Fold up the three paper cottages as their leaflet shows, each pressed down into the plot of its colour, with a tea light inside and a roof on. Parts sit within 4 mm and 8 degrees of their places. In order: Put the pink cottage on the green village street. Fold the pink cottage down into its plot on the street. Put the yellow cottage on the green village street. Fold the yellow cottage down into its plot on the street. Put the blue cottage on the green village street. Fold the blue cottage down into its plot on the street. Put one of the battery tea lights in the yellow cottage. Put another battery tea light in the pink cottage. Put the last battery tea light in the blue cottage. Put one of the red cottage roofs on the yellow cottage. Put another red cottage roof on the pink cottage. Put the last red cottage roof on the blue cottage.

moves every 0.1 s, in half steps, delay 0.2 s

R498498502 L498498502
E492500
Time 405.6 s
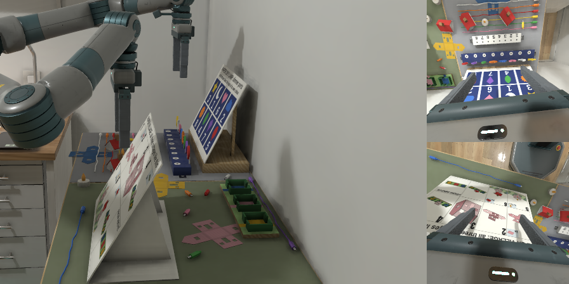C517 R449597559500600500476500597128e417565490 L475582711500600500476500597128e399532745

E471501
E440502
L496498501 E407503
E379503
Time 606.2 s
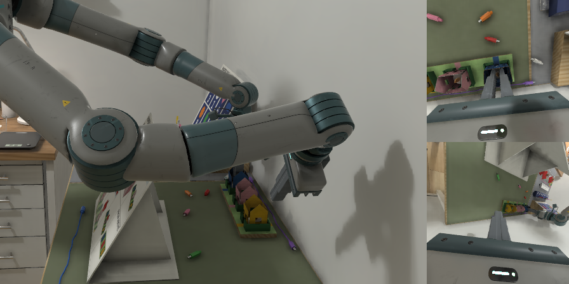C517 R537603492485576564483435574000e463562434 L526647621500600501487499599011e451551652

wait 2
L499500502
hold
L497502501
L496502500
L496504498
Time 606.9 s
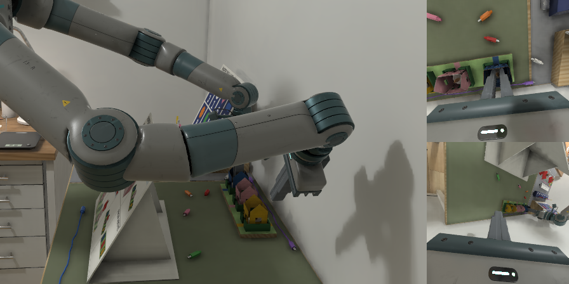C517 R537603492485576564483435574000e463562434 L526647621500600501487499599011e451551652

L498504499
L498504499
L498504499498500499500
L497498501500500500500
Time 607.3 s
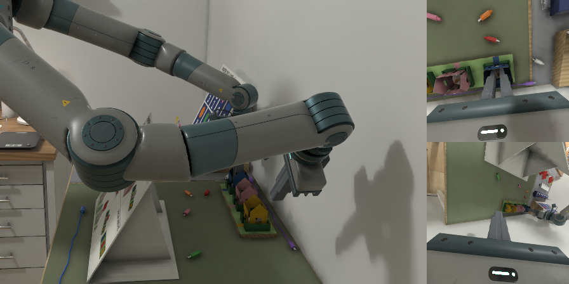C517 R536602492485576564483435574000e463562434 L526648621500600501487499599011e451551651

hold
L497498501500500500500
hold
hold
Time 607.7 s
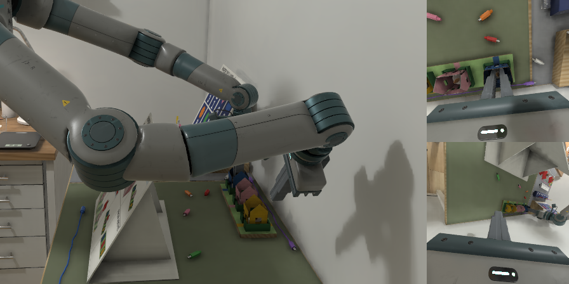C517 R537603492485576564483435574000e463562434 L526648621500600501487499599011e451551651

hold
L496498500500500500508
hold
hold
hold
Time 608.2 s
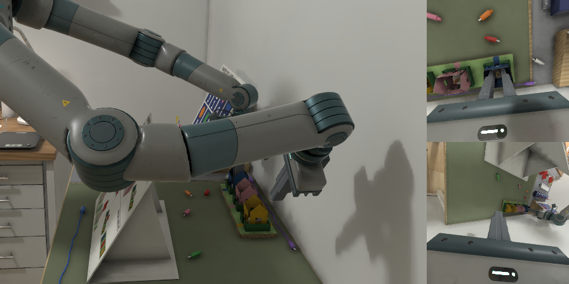C517 R537603492485576564483435574000e463562434 L526648621500600500487500599019e451551651

L497494503
L498490504
L498482504
L499474502
L497466501
L497460501
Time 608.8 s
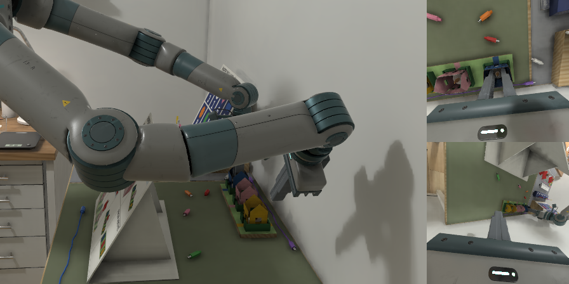C517 R537603492485576564483435574000e463562434 L526647621500600501487499599019e451551652

L497454501
L496450500
L497446503
L497444503
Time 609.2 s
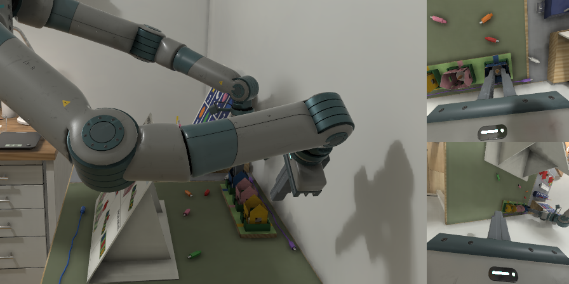C517 R537603492485576564483435574000e463562434 L526641621500600501487499599019e451548654

L497448503
L497454501
L498468499
hold
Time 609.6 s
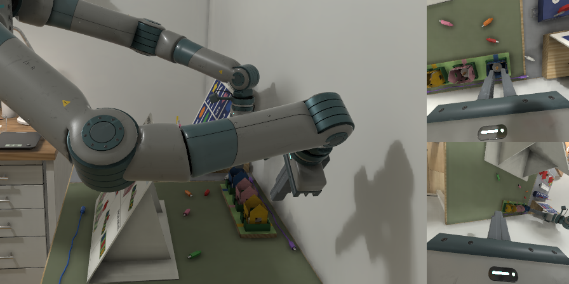C517 R537603492485576564483435574000e463562434 L526633621500600501487499599019e451543657

hold
hold
hold
L488494502
